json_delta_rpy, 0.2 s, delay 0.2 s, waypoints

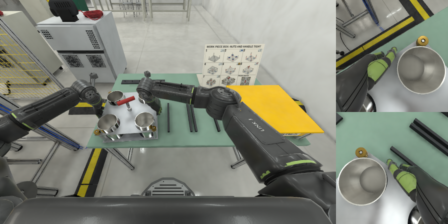R 535 122 75, 17 58 -79, 22 -81 -55, 0, tips 64 96 80, 23 81 105, 4 84 111, -13 79 106, -32 69 91. L 521 319 76, 25 -55 -79, -9 -83 55, 0, tips 64 -96 80, 23 -81 105, 5 -84 111, -13 -79 106, -32 -69 91. Base. Head 0 52. Camera 99 3 585, 62 0 -79, 0 -100 0

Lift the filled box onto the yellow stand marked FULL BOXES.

{"right": {"position": {"x": 1.4, "y": -0.1, "z": 25.8}, "thumb": {"thumb_x": 0.5, "thumb_y": -0.1, "thumb_z": -0.3}, "index": {"index_x": 0.0, "index_y": -0.1, "index_z": 0.0}, "middle": {"middle_x": 0.0, "middle_y": -0.1, "middle_z": 0.0}, "ring": {"ring_x": -0.3, "ring_y": -0.7, "ring_z": 0.0}, "little": {"little_x": 0.2, "little_y": -0.3, "little_z": 0.9}}, "left": {"position": {"x": 0.8, "y": 0.7, "z": 25.3}, "index": {"index_x": 0.0, "index_y": 0.1, "index_z": 0.0}, "middle": {"middle_x": 0.0, "middle_y": -0.8, "middle_z": 0.4}, "ring": {"ring_x": 0.0, "ring_y": 0.1, "ring_z": 0.0}, "little": {"little_x": 0.6, "little_y": 1.2, "little_z": 0.0}}, "base": {"forward": 0.0, "left": 0.1, "turn_left": 0.0}}
